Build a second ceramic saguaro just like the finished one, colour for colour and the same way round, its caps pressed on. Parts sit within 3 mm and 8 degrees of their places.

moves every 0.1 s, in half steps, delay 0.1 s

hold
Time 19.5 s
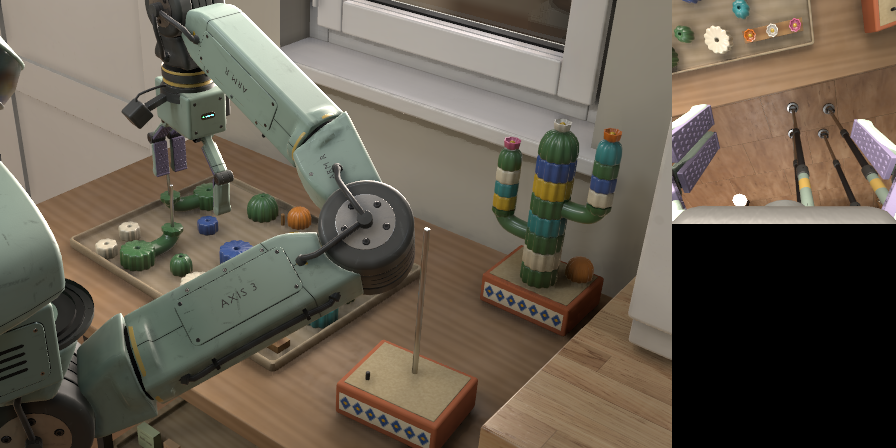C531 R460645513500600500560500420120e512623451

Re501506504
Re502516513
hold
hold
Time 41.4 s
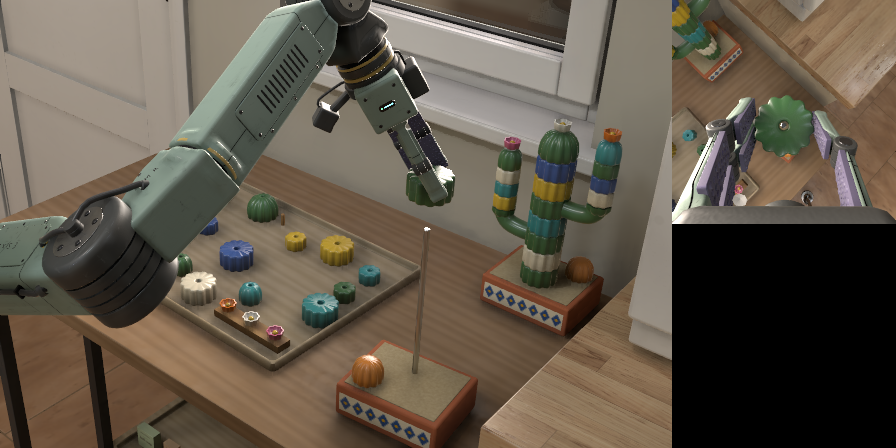C531 R532627494550586504507500400054e453619431

R501520501
R501540501
R501548501
R500542500
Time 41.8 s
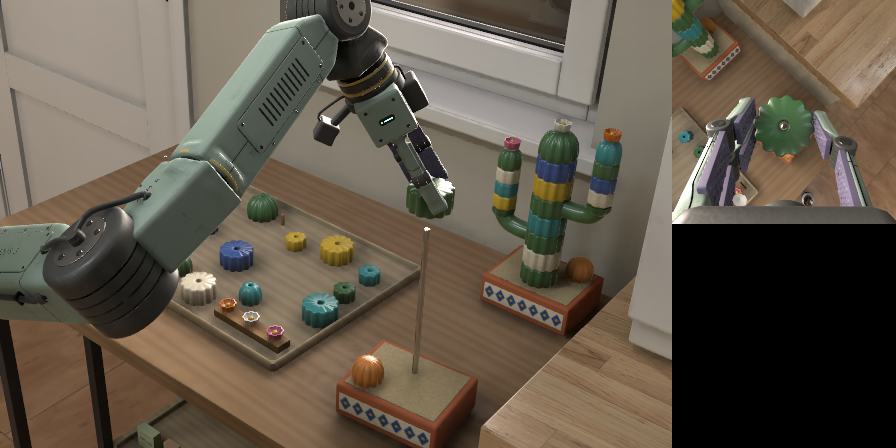C531 R532634495550586503507500400054e453623429

R500528500
R500518500
R499512501
R499512499
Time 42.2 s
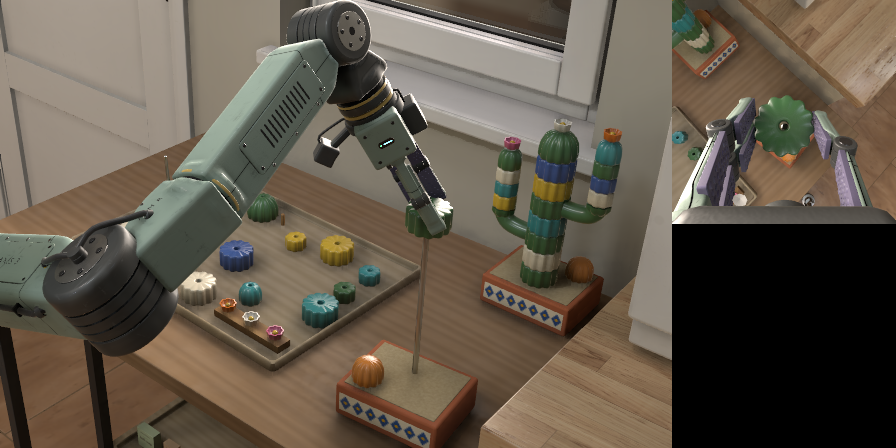C531 R532639495551586503507500400054e453625427

R500510500
hold
hold
hold
R500516500
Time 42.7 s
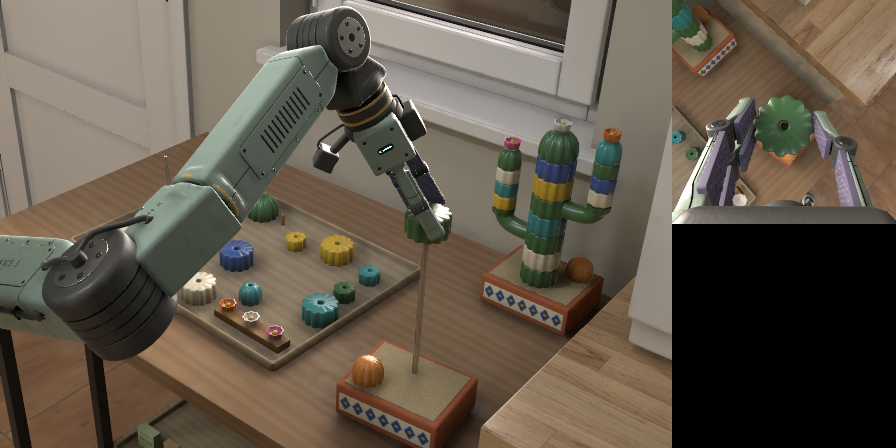C531 R532640494550586503507500400054e453626427

R500536500
R500560500
R500572500
R501584501
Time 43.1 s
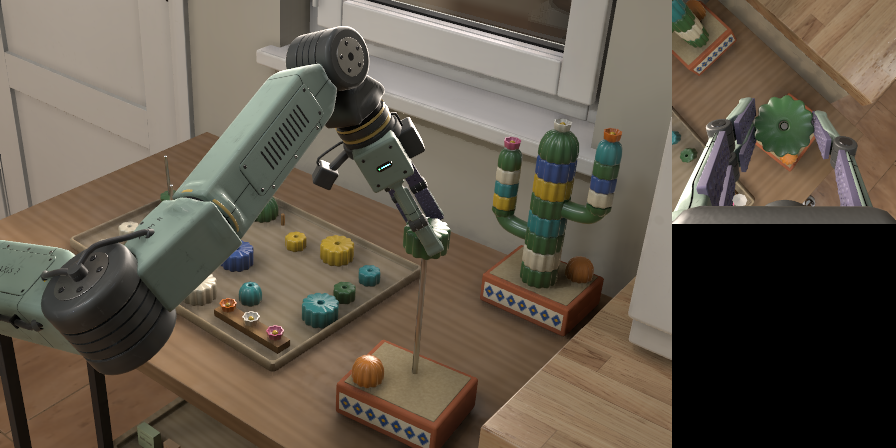C531 R532649494551586504507500400054e452632424

R500592500
R500598500
R500600500e499556486
R500594500e499556489
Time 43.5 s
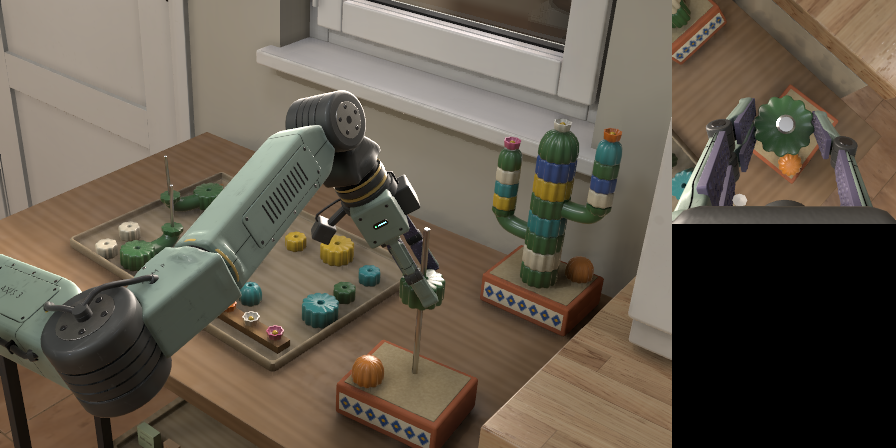C531 R532669494551586503507500400054e452642420

R501594501
R500580500
R500564500
R500546500
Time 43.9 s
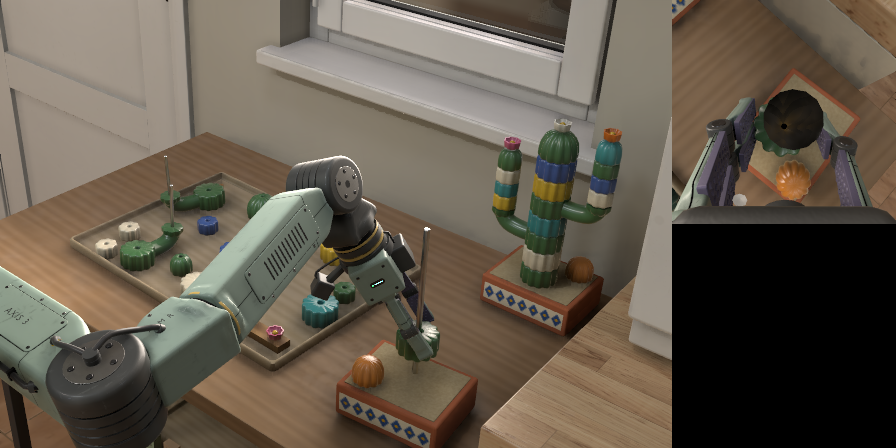C531 R532688494551586503507500400054e451651418

R501532501500500500515
hold
R500504500
hold
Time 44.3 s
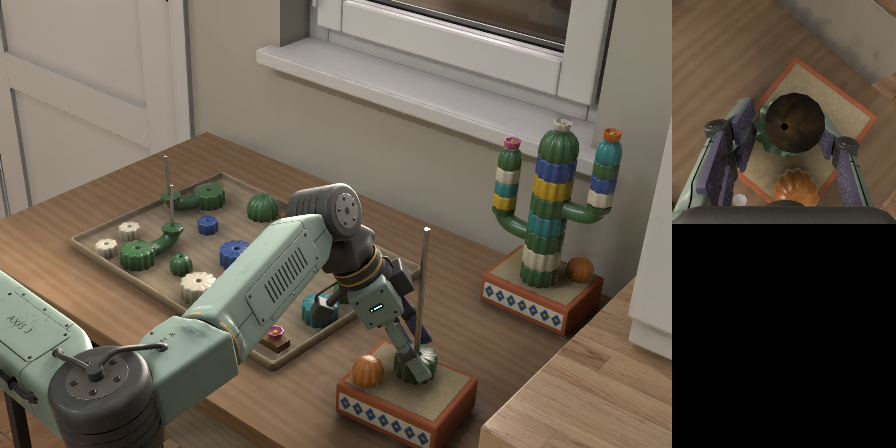C531 R532694495551586504507500400063e451653418

hold
hold
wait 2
R485486505
R468472512
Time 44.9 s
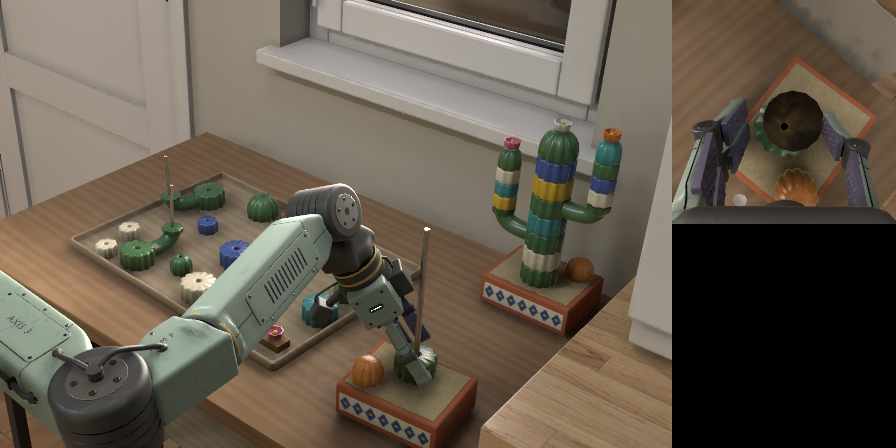C531 R532693495550586504507500400069e451653418

R445466526500498500500
R427470539500496500500e500486503
R418480552499494501500
R413488561500492503500
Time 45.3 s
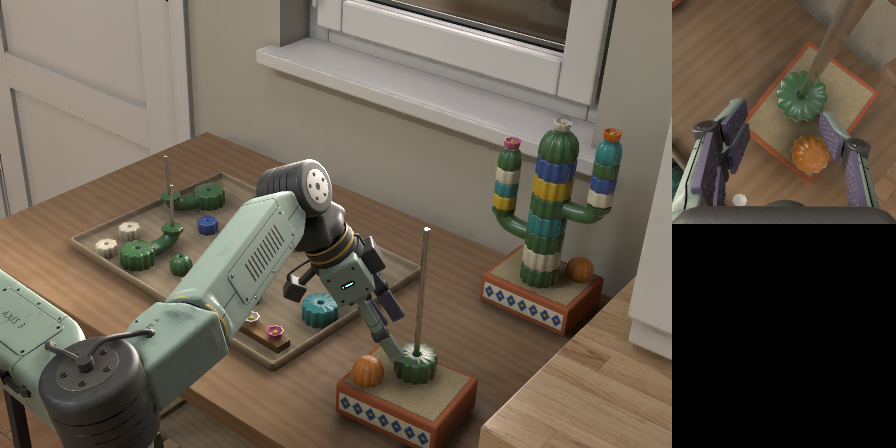C531 R521687500551586504509500400069e450650417

R411494566500492500500
R414500565500492500500
R413504567500492503500e532494534
R414506568500492503500
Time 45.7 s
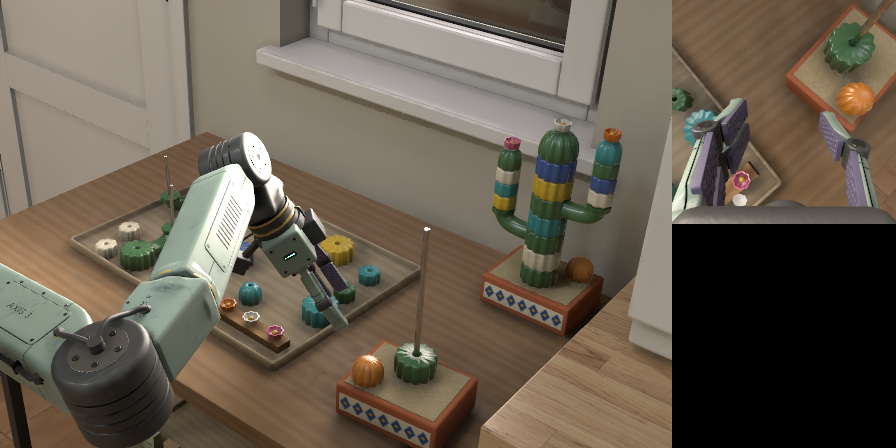C531 R500686515551586507515500401069e455646423

R416508567500492500500
R414510568499492501500
R416510570500494503500
R417510568500494503500e547488580
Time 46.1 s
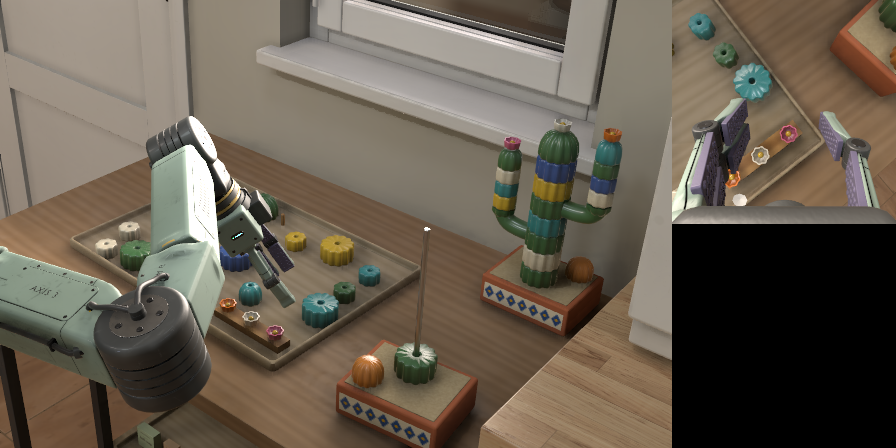C531 R481687530550586510520499402069e464642437

R417510565500492500500e544492588
R414512568500492500500e538466596
R419514567501492501500e524446602
R424514561500492503500e519458598
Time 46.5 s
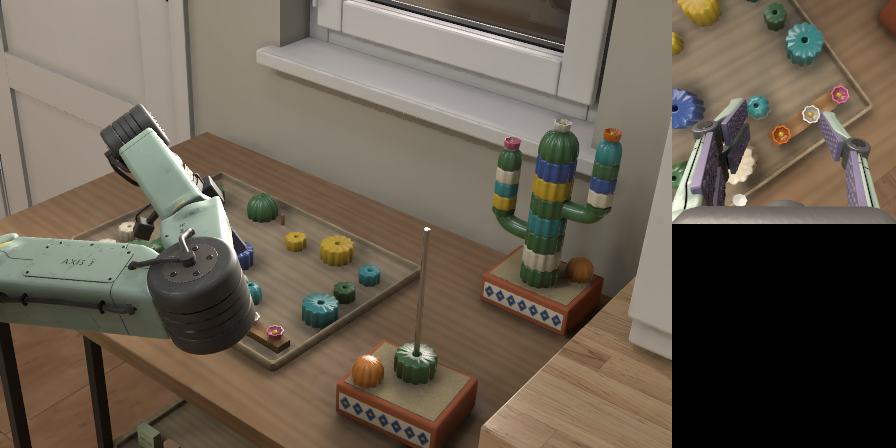C531 R463690544549586512525500403069e472635457

R443514545500494503500
R459516533501496501500
R480508517
R493502505
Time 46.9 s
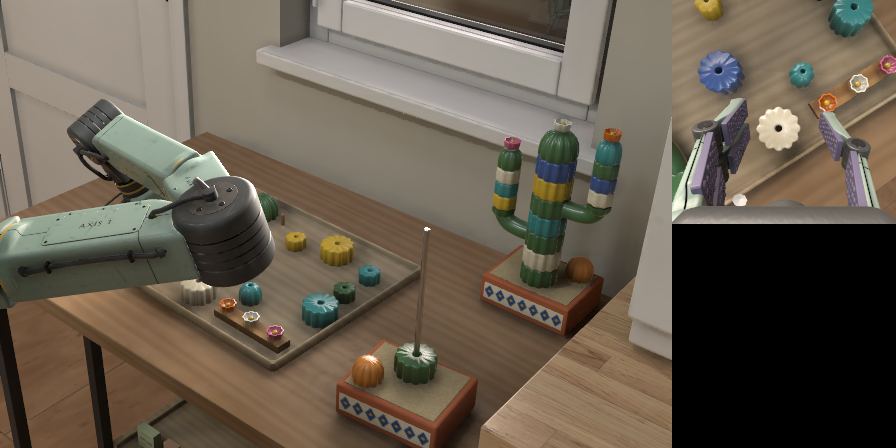C531 R452693553548586514529500404069e474633471

hold
hold
R500518500500498500500
R500536500
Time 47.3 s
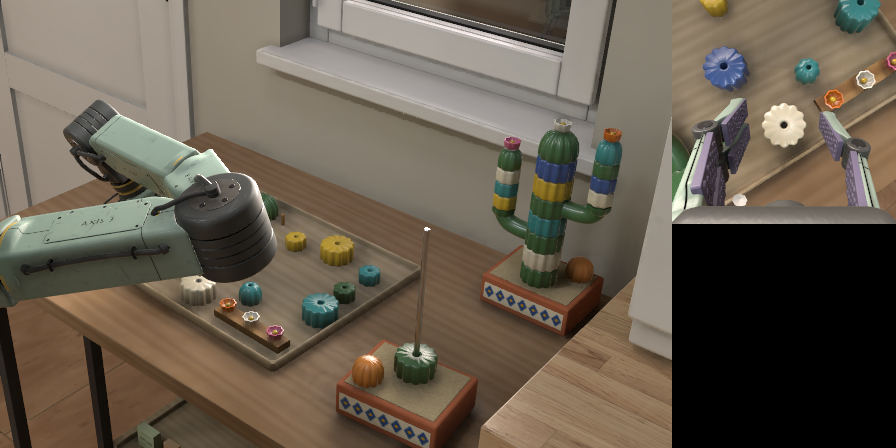C531 R452693553548586515529500404069e475633471

R500546500
R500546500
R500538500
R500528500500498500479
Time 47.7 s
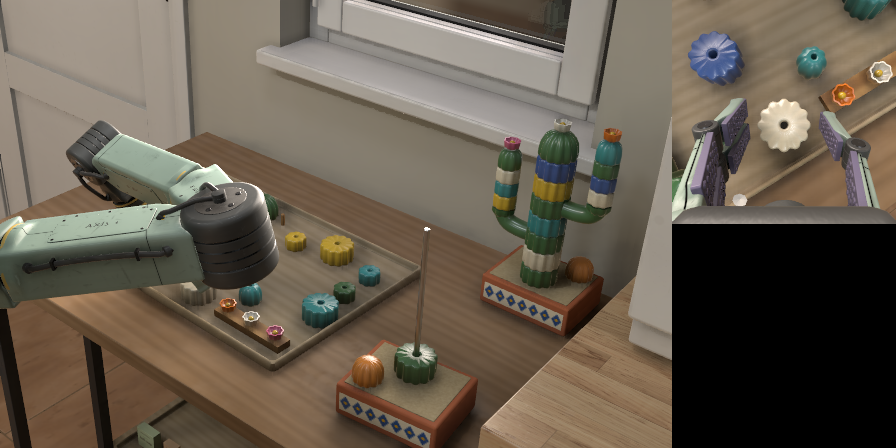C531 R452703553548586515529500404069e476637472

R500516500
hold
hold
R500500500
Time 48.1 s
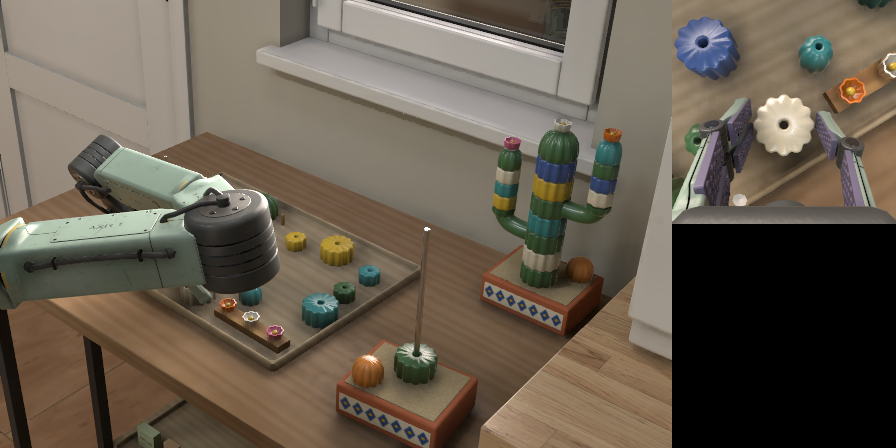C531 R452706553548586515530500405054e476638472

hold
hold
hold
hold
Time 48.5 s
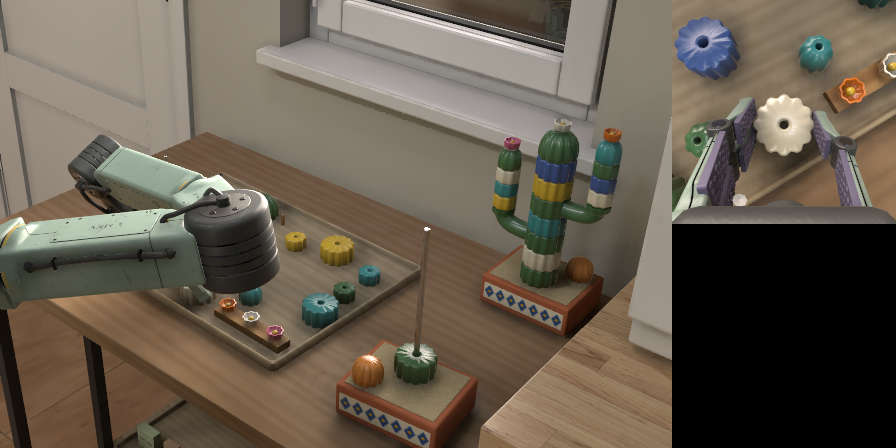C531 R452706553548586515530500405054e476638472

R506480497
R514458491500502500500e494488473
R530438479500504500500
R546430466500506500500
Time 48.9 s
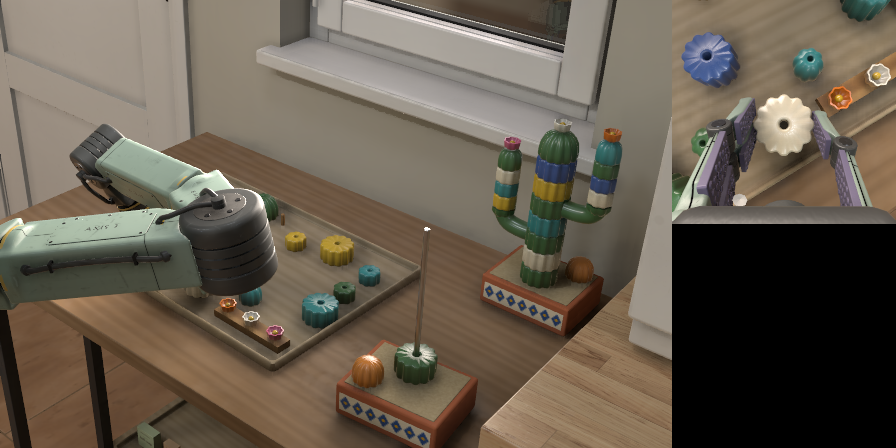C531 R455698551548587515529500404054e474636466

R557424457500508500500
R561428453500510500500
R565430451499510499500
R568432451499510499500e470492435
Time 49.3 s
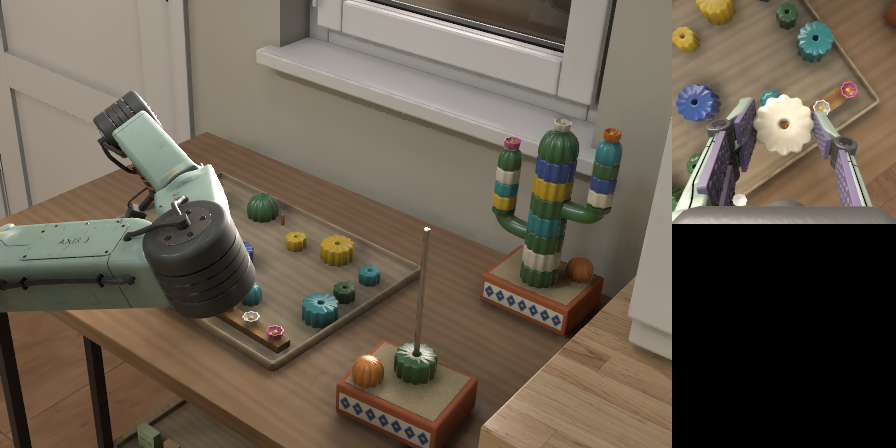C531 R468682541548587512523500403054e468631448

R570432450499510499500
R571434448499510499500
R571436448499510499500
R572436447501510499500
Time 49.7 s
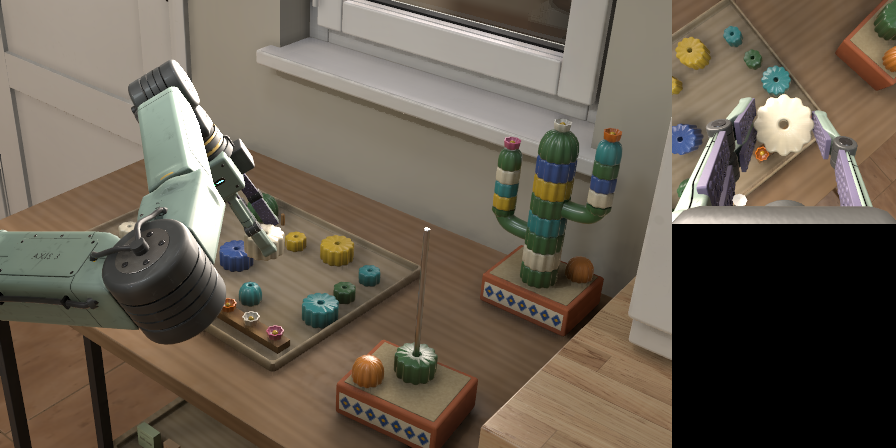C531 R483668530549587508516500401054e461629437

R571438448501510499500
R572438447499510499500
R572438447499510499500
R570440450499510499500
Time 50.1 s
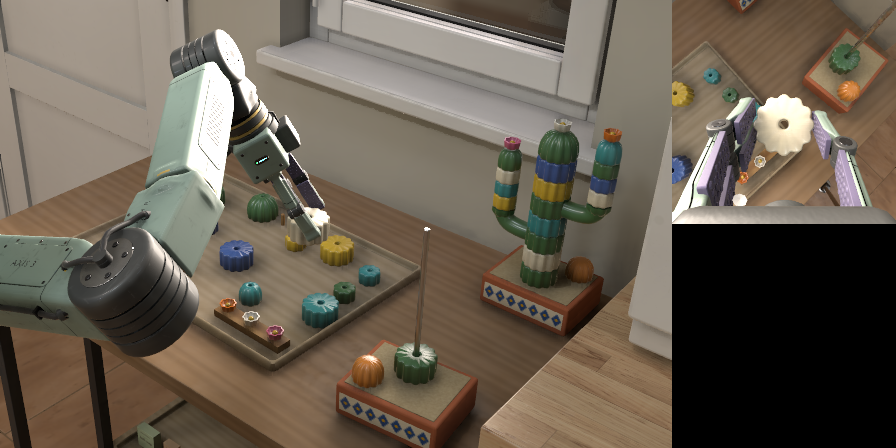C531 R499655519549587504509500400054e456627430

R574438448500510497500
R572438447500510497500
R572438447500510497500e494484503
R571438448499510499500e499486507
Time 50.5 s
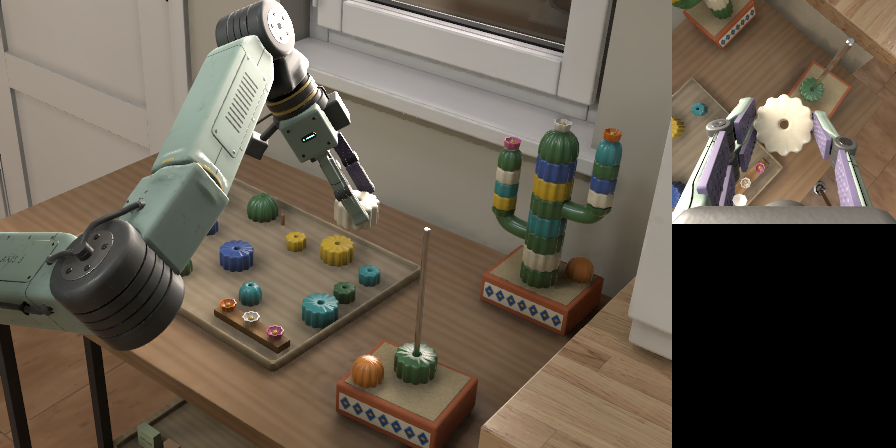C531 R515641507550587501502500400054e454624429

R571440448500510500500e499480513
R568442451500510500500
R559450459500508497500
R542464471498506496500
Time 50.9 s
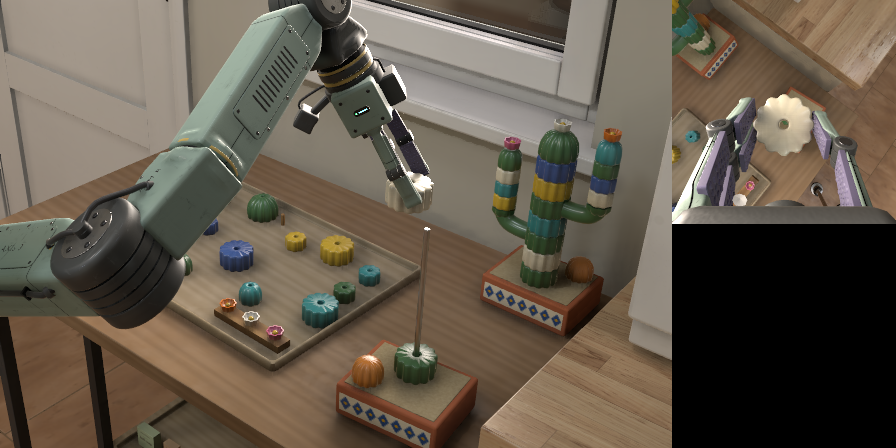C531 R529629497549587498495500400054e454619433

R523480483
hold
hold
hold
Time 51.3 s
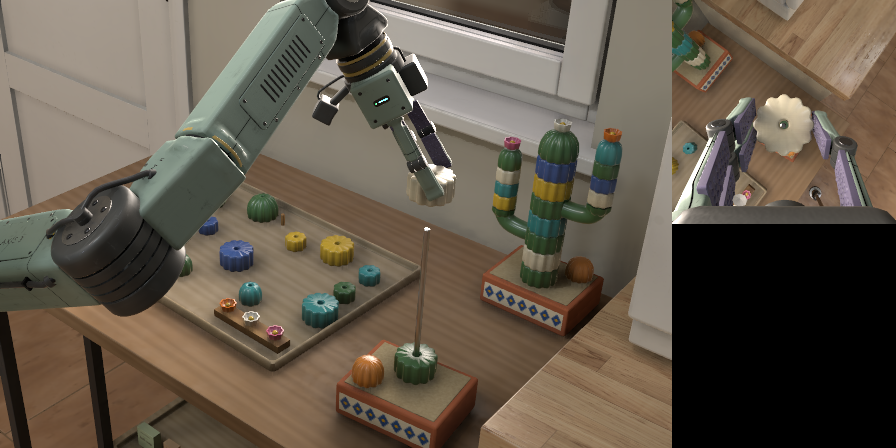C531 R532627494550586496494499400054e454618433

hold
hold
hold
R499500501
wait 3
R500520500
R500540500
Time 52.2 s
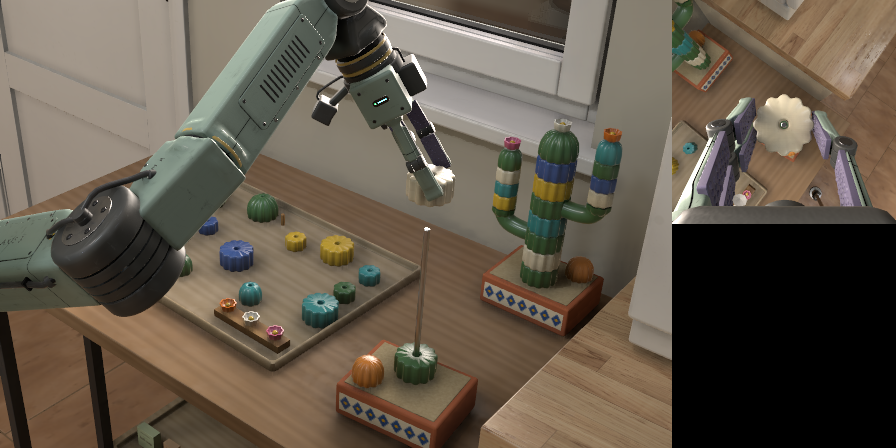C531 R532627495550586496494499400054e454619433

R501548499
R501542499
R501528499
R500518500
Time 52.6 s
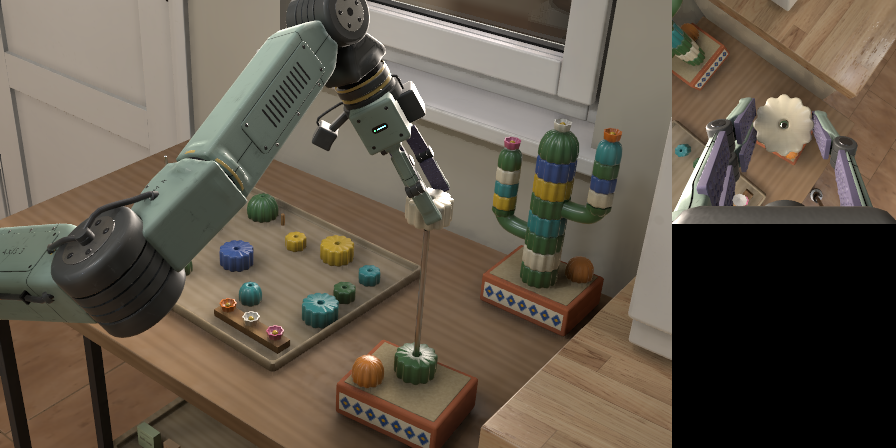C531 R532636495550586496494499400054e454623431

R499514501
R499512501
R500508500
hold
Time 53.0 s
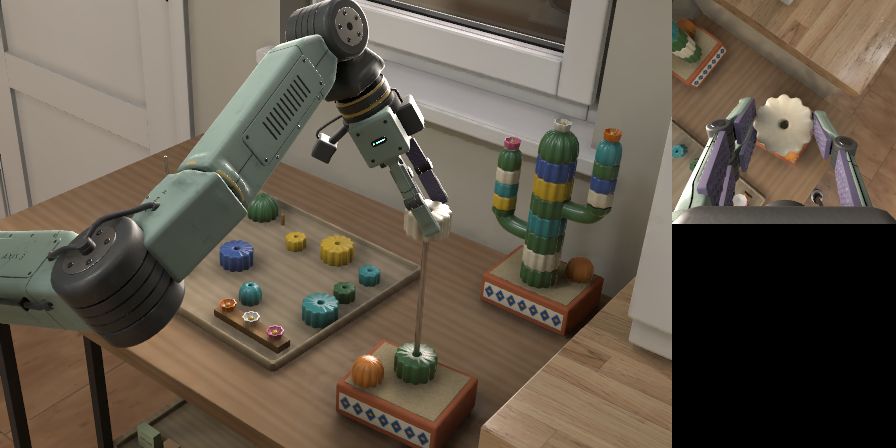C531 R532640495550586496494499400054e454624430

hold
hold
hold
R500518500
R500540500
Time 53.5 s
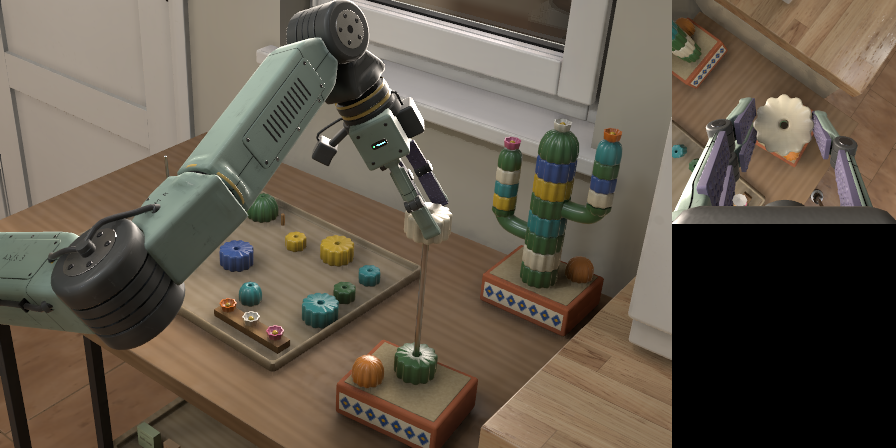C531 R532641495550586496494499400054e454625429

R500562500
R500576500e503546481
R500592500
R500598500
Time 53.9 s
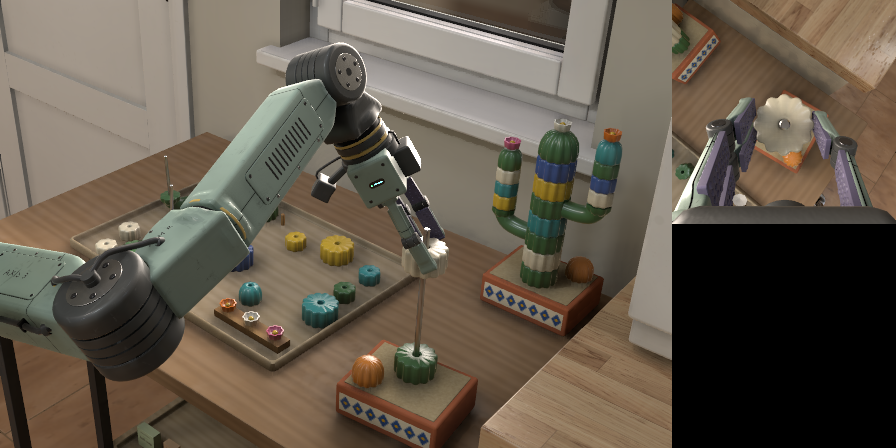C531 R532654495551586496494499400054e454631426

R500604500
R500596500
R500586500501500501500
R500570500
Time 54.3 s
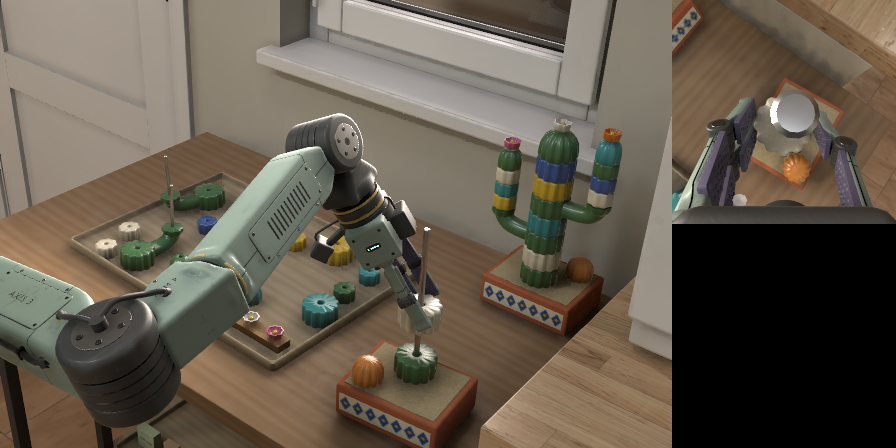C531 R532678495550586496494500400054e454644422

R500550500
R500532500500500500515e500522497
R500516500e503516503
hold
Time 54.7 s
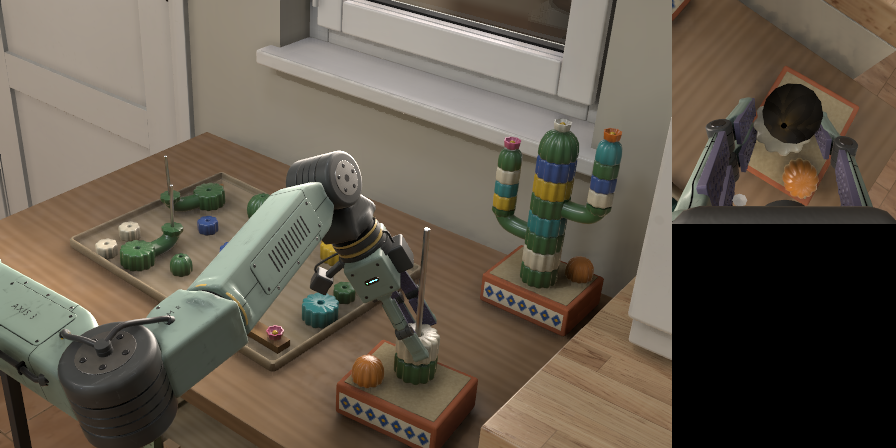C531 R532686495550586497494500400056e454648421

hold
hold
hold
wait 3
R485488505
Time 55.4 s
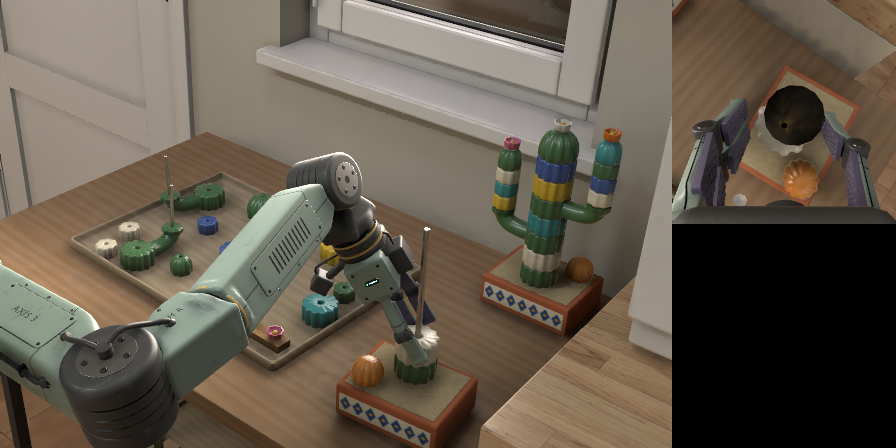C531 R532686495550586497494500400069e454649421

R468476514500496500500
R446470530500486500500
R427476545501474501500
R418484555500466503500
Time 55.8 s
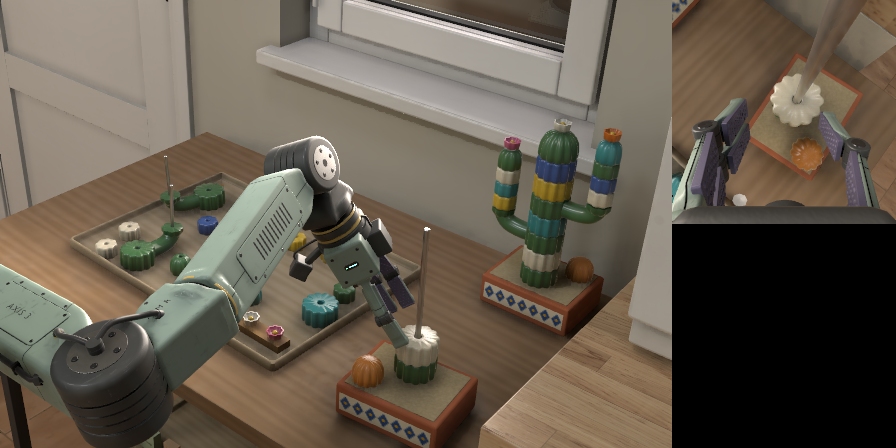C531 R521681500550586502504500400069e452646420

R414490563500464503500
R416498564500464503500e503510500
R414502565501462501500e506512505
R416504567501462501500e510512509
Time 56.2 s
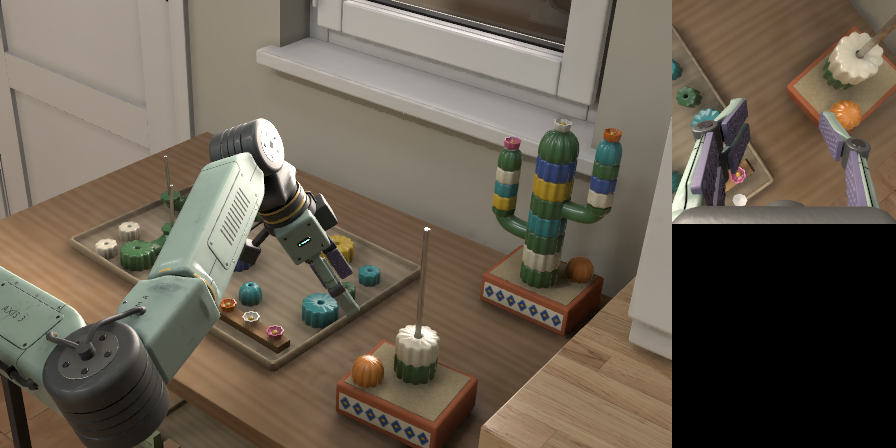C531 R503679514547587515530500405069e452647419

R416506567500464503500
R416508567500464503500
R414510568500462503500
R416510567500462503500
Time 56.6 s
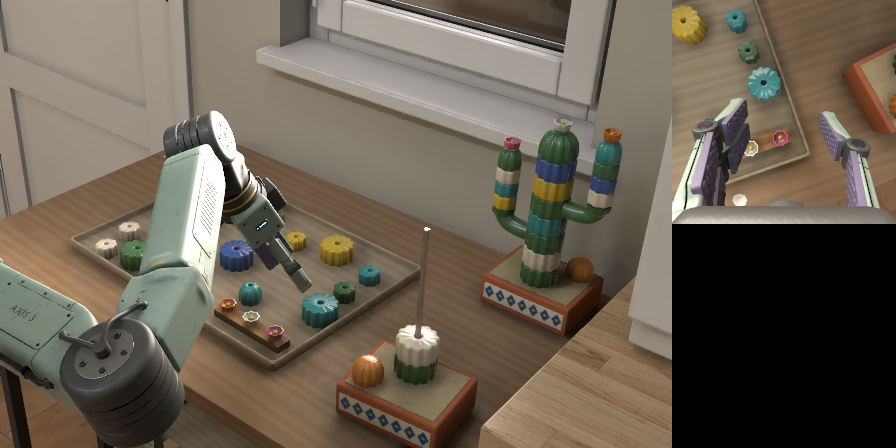C531 R484681528541587527555501417069e456648424

R419510567500462503500
R417512568501462501500
R416512567501464501500e535506551
R416512567500464503500e540510557
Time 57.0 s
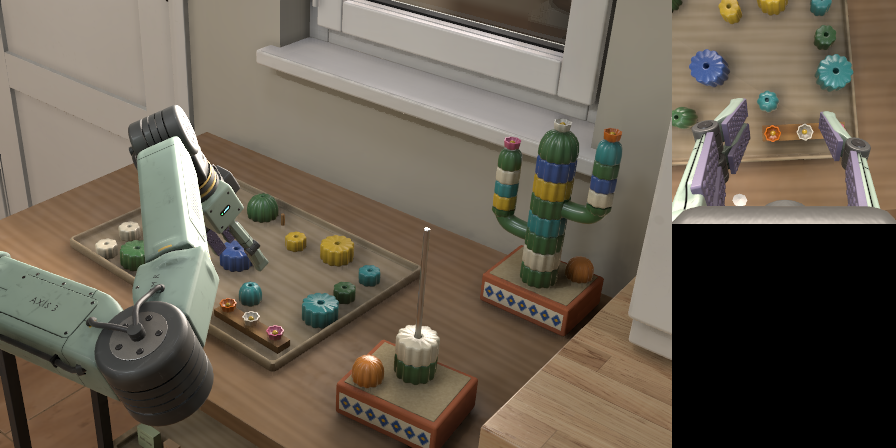C531 R466683543531587537576501435069e463648433

R419512567500462503500
R417512565500462503500
R417512565499464501500
R414514568499462501500
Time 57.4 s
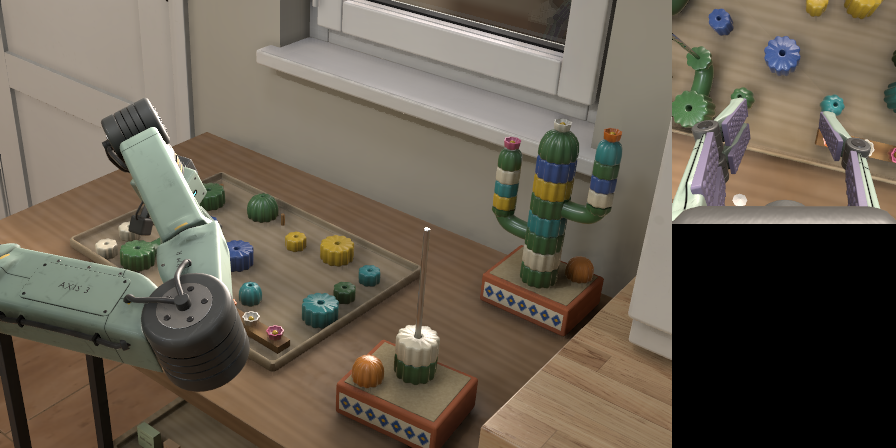C531 R448686557519588543590501457069e471648448

R416514567500462503500
R420514562501464501500
R424516558501466501500
R437516549501472501500
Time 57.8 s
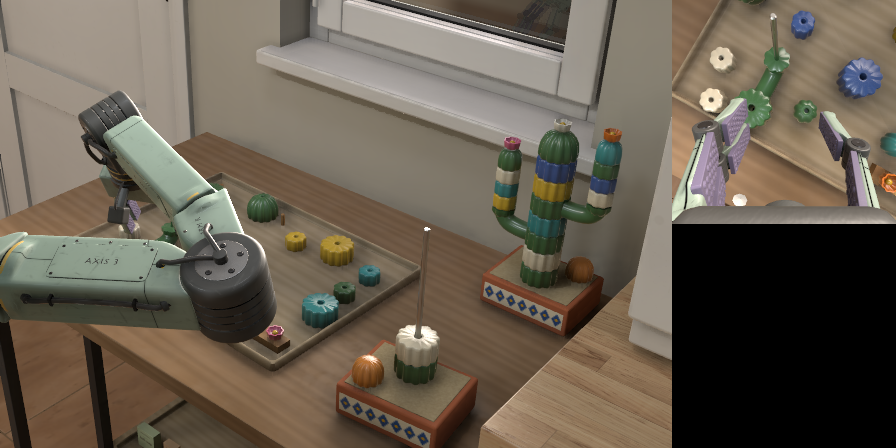C531 R430689570506588547599502483069e477648468

R458514535500480503500
R480508517
R493504505
hold
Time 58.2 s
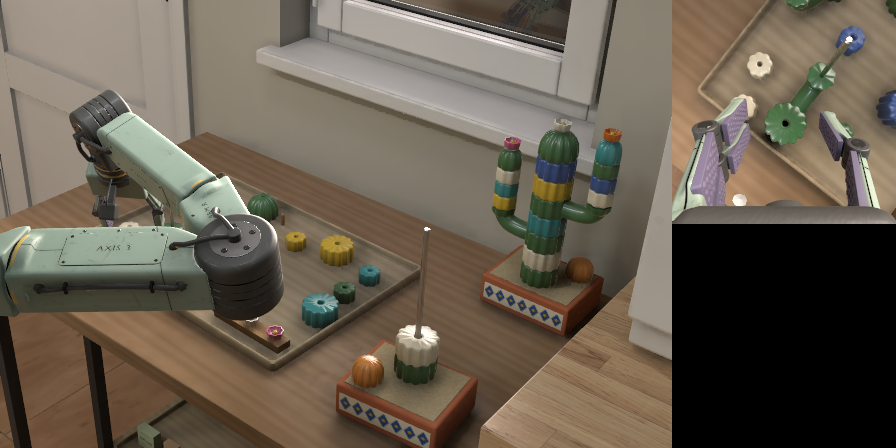C531 R425691575501588547600503492069e477648475

hold
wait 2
R501516501
R501534501e500526503
R501546501
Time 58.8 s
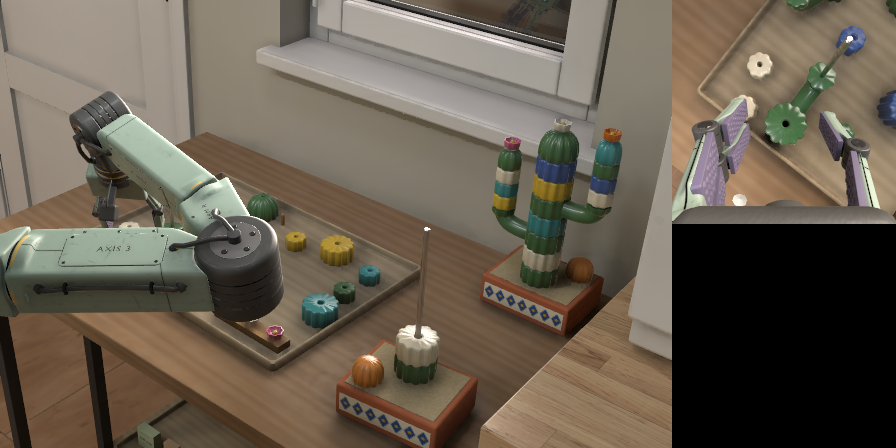C531 R425694575501588547600503492069e478651474

R500548500
R501540499
R500528500501500499474
R500516500
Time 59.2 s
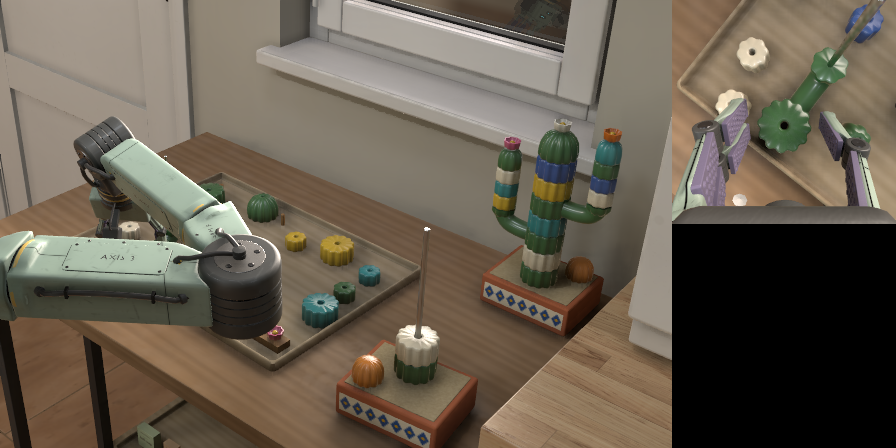C531 R425703575501588547600503492069e478656474

hold
hold
R500500500
hold
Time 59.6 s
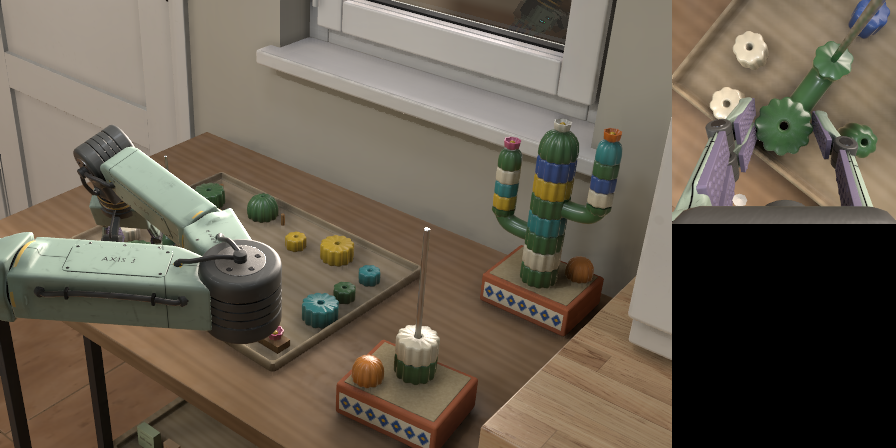C531 R425704575501588547600503492054e478656474

hold
hold
hold
R508480494
